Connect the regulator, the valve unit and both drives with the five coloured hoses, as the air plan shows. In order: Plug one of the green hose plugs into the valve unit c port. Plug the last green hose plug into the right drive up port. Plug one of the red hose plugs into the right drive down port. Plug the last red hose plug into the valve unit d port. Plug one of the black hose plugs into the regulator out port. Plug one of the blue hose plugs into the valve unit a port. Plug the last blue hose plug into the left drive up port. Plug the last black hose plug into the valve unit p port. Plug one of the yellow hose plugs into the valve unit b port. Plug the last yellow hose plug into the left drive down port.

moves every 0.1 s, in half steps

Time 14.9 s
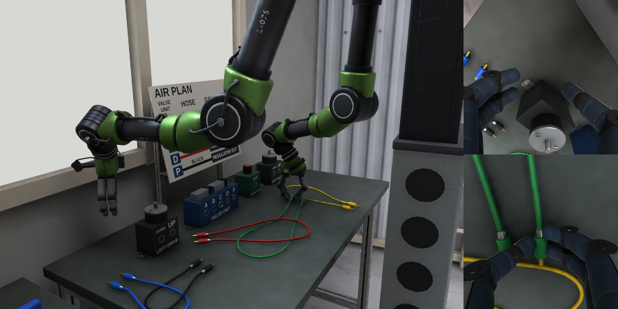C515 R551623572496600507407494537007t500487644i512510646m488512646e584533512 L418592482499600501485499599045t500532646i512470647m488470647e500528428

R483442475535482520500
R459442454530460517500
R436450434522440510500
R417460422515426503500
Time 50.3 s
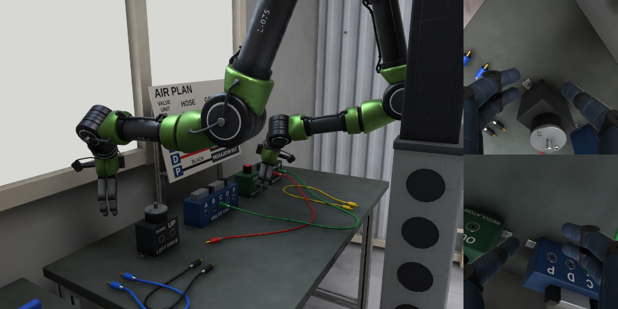C515 R521604554475595518494517402045t500468646i512531647m488531647e612529499 L418592481499600501485499599045t500532646i512470647m488470647e500528428

R431516379497468501500
R432518377494468501500
R429518378493468500500
R432520377492468497500
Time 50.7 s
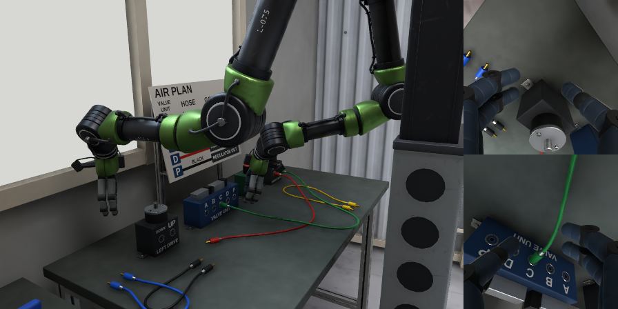C515 R511607536472595513510516402045t500468646i512531647m488531647e610530508 L418592481499600501485499599045t500532646i512470647m488470647e500528428

R431522376492468497500
R432522377492468497500
R433522380493468500500
R437520385493470500500
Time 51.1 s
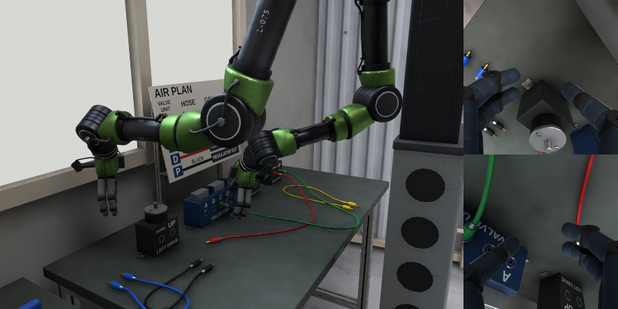C515 R497611512472596503530512405045t500468646i512531647m488531647e600532512 L418592481499600501485499599045t500532646i512470647m488470647e500528428

R444518396493472500500
R455514416494478501500
R467510438496482499500
R481504464497490501500
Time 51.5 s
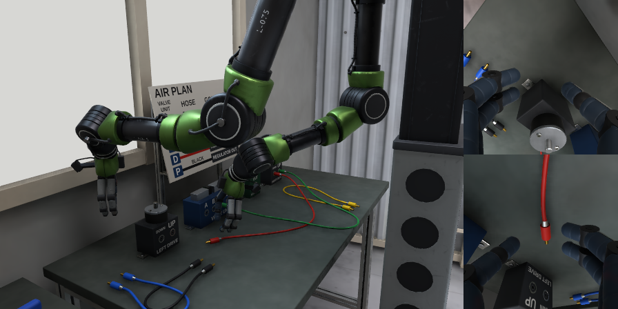C515 R490614499472596498541510409045t500468646i512531647m488531647e590533511 L418592481499600501485499599045t500532646i512470647m488470647e500528428

hold
hold
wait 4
R503500499
hold
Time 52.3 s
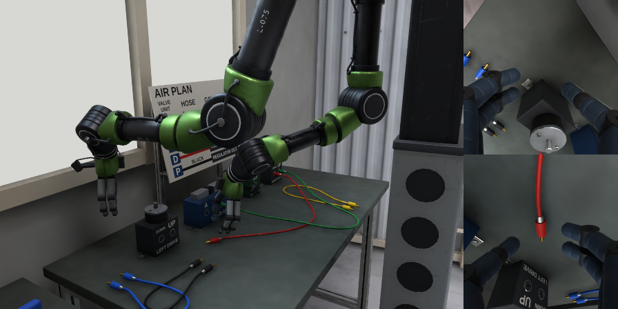C515 R489614496472596496543509410045t500468646i512531647m488531647e589533510 L418592481499600501485499599045t500532646i512470647m488470647e500528428

hold
R498506499501500491500t500505500i500495500m500495500
R491514499501502479500
R482526498502502468500t500505500i500494500m500495500
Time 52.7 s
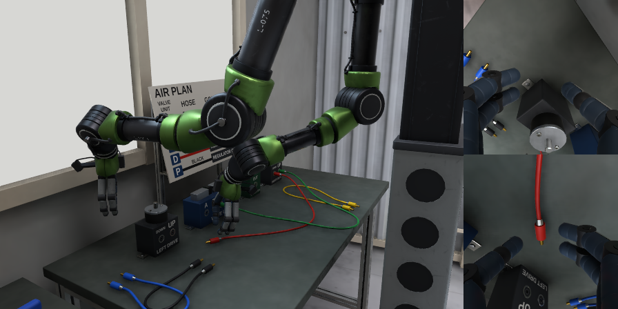C515 R488616496479598497543507410037t500472646i512527647m488527647e586533509 L418592481499600501485499599045t500532646i512470647m488470647e500528428

R479532499504504462500t500505500i500494500m500495500
R485534497505502467500t500503499i500498499m500498499
R491534499504502476500t500511497i500492498m500492498
R498532499503500485500t500503499i500497499m500497499
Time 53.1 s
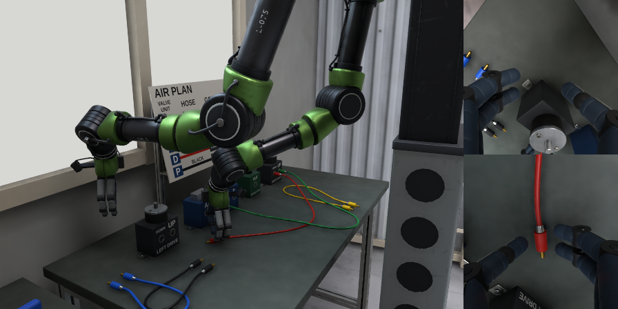C515 R486622496497600500543501410024t500480644i512521646m488521646e572532505 L418592481499600501485499599045t500532646i512470647m488470647e500528428

R500528500501500491500t500509497i500492498m500493498
R503516499501500496500t500497502i500502501m500501501
Rt500496502
hold
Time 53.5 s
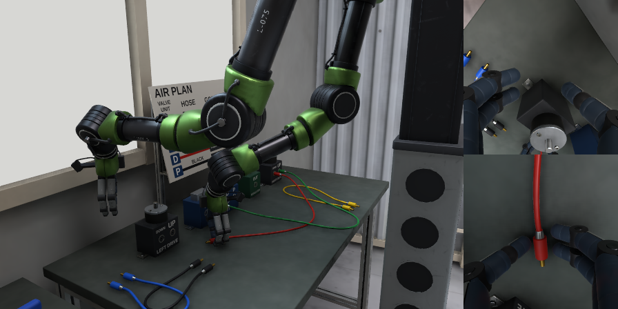C515 R486625496500600500543500410023t500480645i512520646m488520646e568531503 L418592481499600501485499599045t500532646i512470647m488470647e500528428

Rt500502501i500498501m500498501
Rt500504501i500496501m500496501
hold
Rt500505500i500495500m500495500
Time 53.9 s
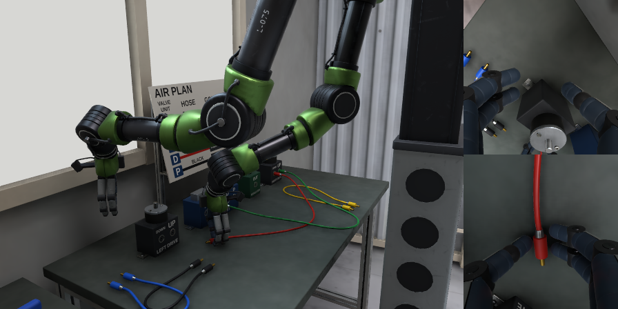C515 R486624496500600500543500410018t500482646i512518647m488518647e568531503 L418592481499600501485499599045t500532646i512470647m488470647e500528428

Rt500506500i500494500m500494500
Rt500506500i500494500m500494500
Rt500506500i500494500m500494500
Rt500502499i500499499m500498499
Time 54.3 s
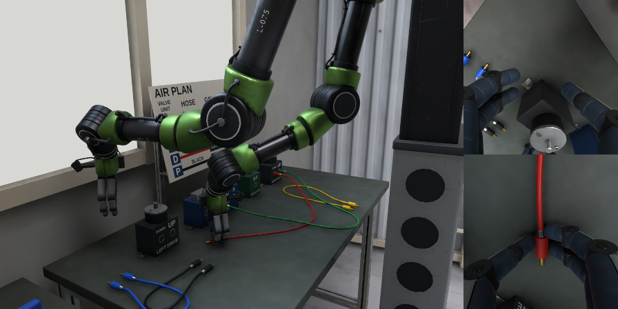C515 R486624496500600500543500410010t500486647i512512648m488514648e568531503 L418592481499600501485499599045t500532646i512470647m488470647e500528428

Rt500511495i500492496m500491496
Rt500520490i500486493m500485493
Rt500526485i500480490m500479490
Rt500525486
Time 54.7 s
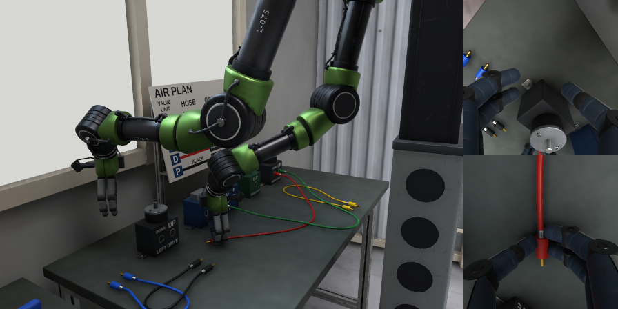C515 R486625496500600500543500410007t500489645i512512646m488513647e568531503 L418592481499600501485499599045t500532646i512470647m488470647e500528428

Rt500524487i500481491
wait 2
R504488501500500512500
R506472502498502525500
R516452513496508538500
